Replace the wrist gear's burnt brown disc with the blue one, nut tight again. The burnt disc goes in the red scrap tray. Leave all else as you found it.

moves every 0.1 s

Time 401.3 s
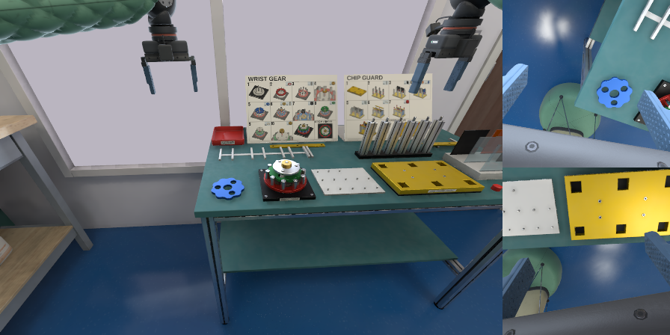C533 R619535400500600500597500523110e669499285 L439538412500600500597500523110e359503314

R499498498 L499499498
B503499500
L499498499 B509496500
B516491500
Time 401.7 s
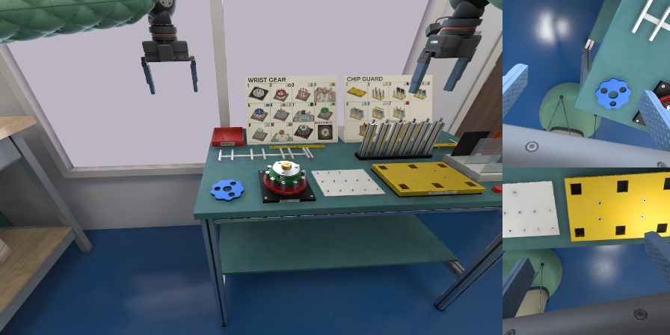C532 R619535401500600500597500523110e669499285 L439538412500600500597500523110e359504315

B523488500
B528486500
B529486500
B529486500
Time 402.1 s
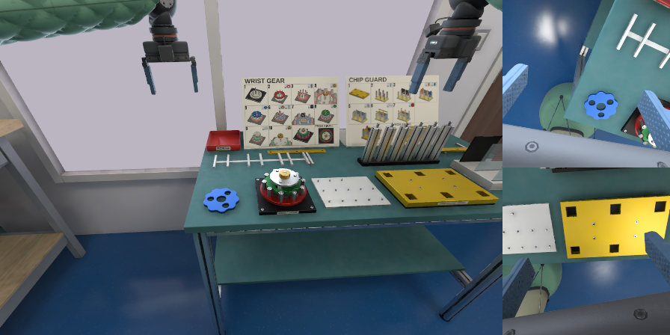C533 R619536400500600500597500523110e668499283 L438539412500600499597500523110e359504313

B524488500
B517492500
B509496500
hold
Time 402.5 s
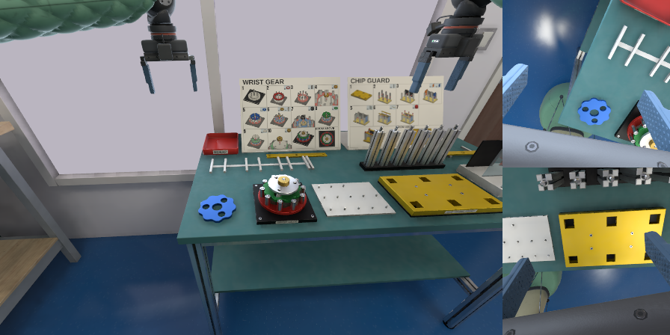C533 R619535399500600500597500523110e669499283 L438538411500600499597500523110e359503313

R499497497
hold
hold
hold
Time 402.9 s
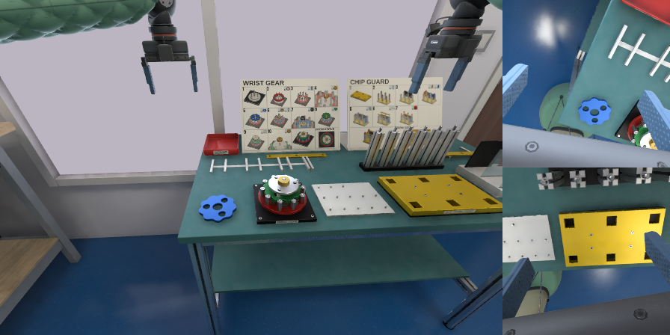C533 R619535400500600500597500523110e669499285 L439539412500600499597500523110e359504315

hold
hold
L506500493500505500500
L515504488500511500500
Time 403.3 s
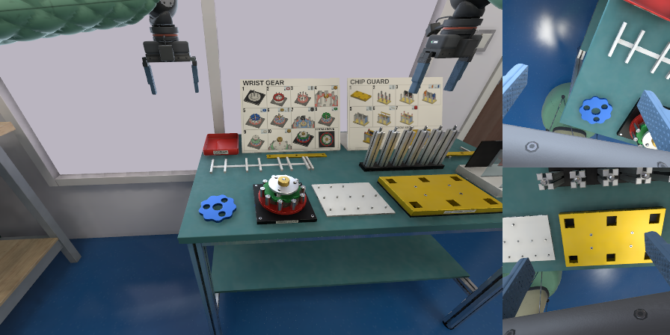C533 R619535400500600500597500523110e669499285 L441539410500600499598500518110e359504315

R500499499 L528509480500519500500
L537512474500525500500
L544514469500529500500e512508513
L544513469500530500500e514506513
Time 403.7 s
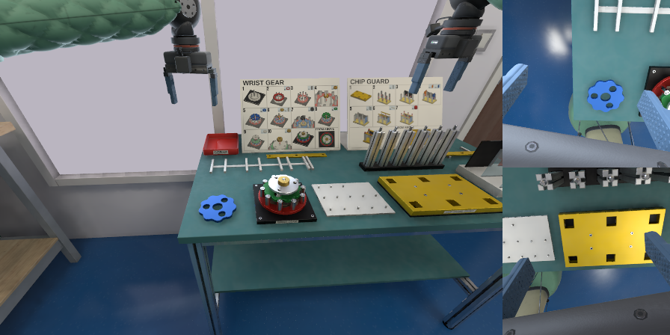C533 R619535400500600500597500523110e669499285 L457545399499600500598501480110e361506317

L544512468500530499500e515509515
L544513468500530499500e517511517
L544514469499530500500e520511518
L544514469499530500500e522513520
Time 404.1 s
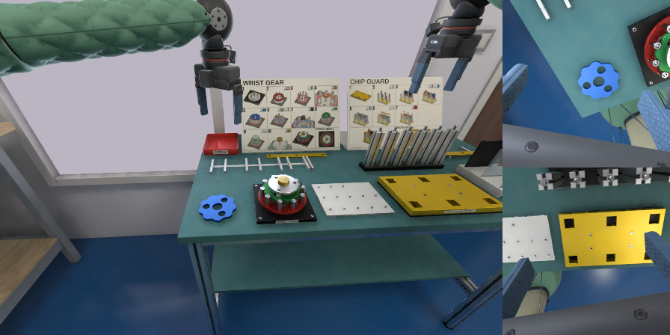C533 R619535400500600500597500523110e668499285 L477551386499600500579501439110e367508323

L544513469500530500500e523511519
L544513469500530499500e525511519
L544515469500529499500
L543517469500529500500
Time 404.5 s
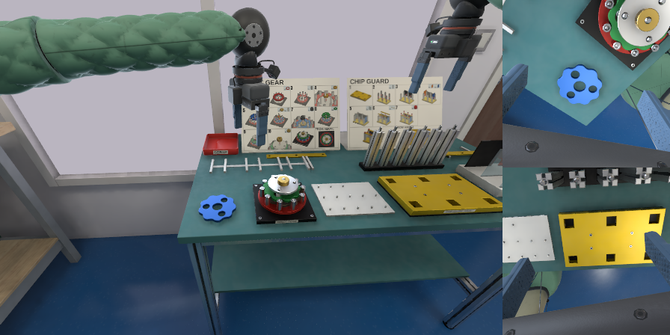C533 R619535400500600500597500523110e668499285 L496558374499600500545501411110e376512330

L542521470500529500500
L540525471500527500500
L531528477500521500500e525519517
L521529484500515499500e519518513
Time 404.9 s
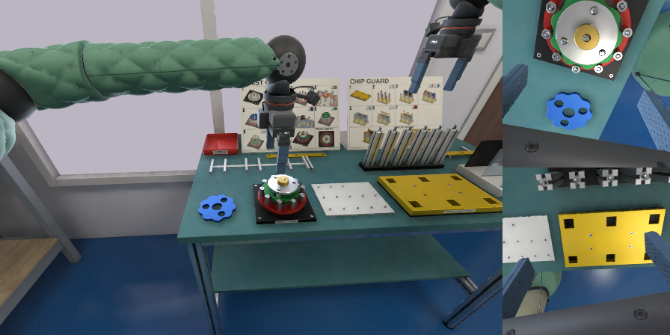C533 R619535400500600500597500523110e668499285 L511570363499600501510501401110e387519337

L511524490500509499500
L504516495
L500506498
hold
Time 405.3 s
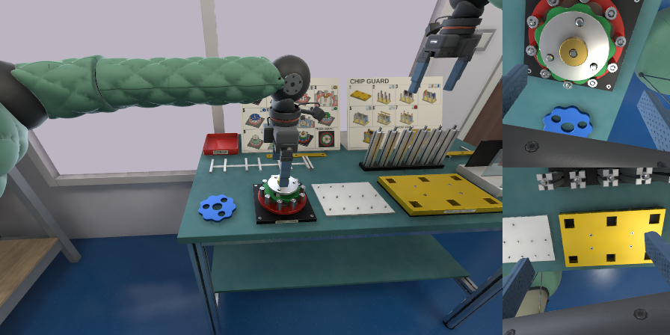C533 R619535400500600500597500523110e668499285 L513576362500600500505501400110e389523339

hold
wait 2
L499498499
L499497498
hold
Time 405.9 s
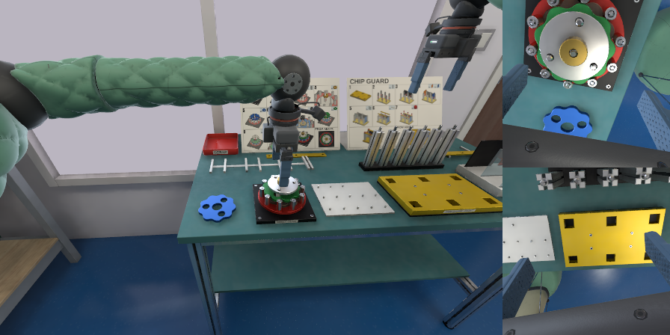C533 R619535400500600500597500523110e668499285 L513575361500600500505500400110e389523339

hold
hold
L501501502500503500460
L503504504500506500460
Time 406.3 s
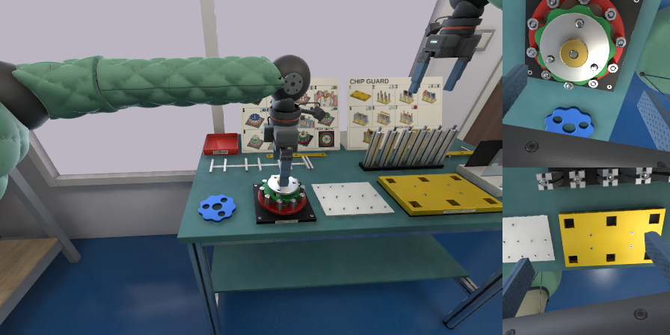C533 R619535400500600500597500523110e668499285 L514576362500600500502500400110e389523340

L506509507500510500460
L507513510500512500460
L506517509500511500460
L505518505500508500500
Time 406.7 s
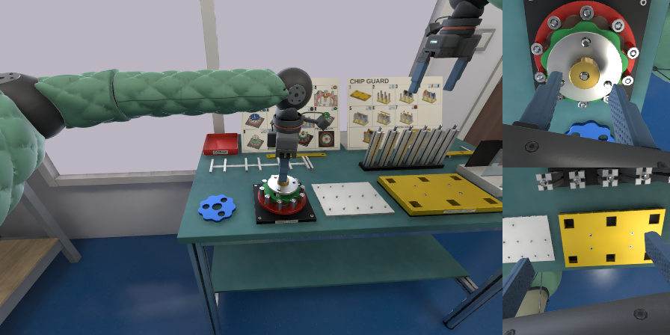C533 R619535400500600500597500523110e668499285 L517583366499600500486500401047e392528342

L502516501500504500500
L500511500e505506503
L499505499e504503502
hold
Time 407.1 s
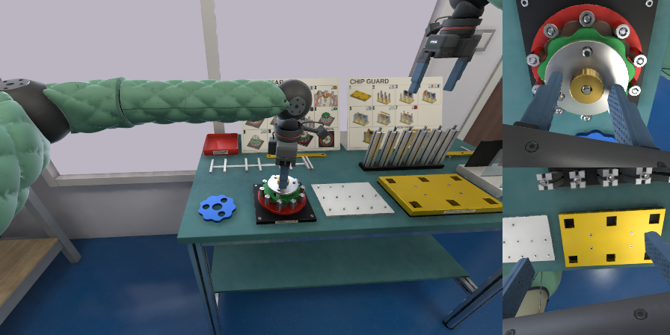C533 R619535400500600500597500523110e668499285 L517588367499600500484500401047e393531343

hold
hold
L499498499500500500473
hold
hold
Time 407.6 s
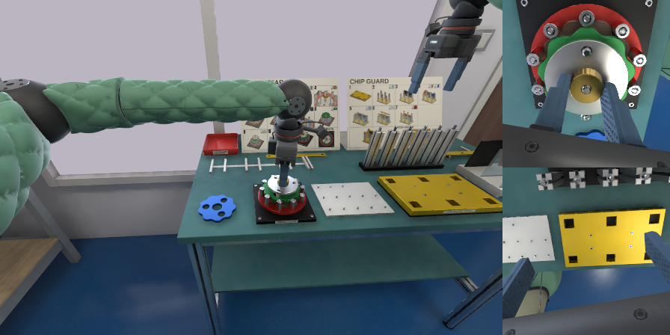C533 R619535400500600500597500523110e668499285 L517587367499600500484500401031e393531343

L500499499
L500499499501489500500
L500499499501468500500
L500499499500453500500e504490499
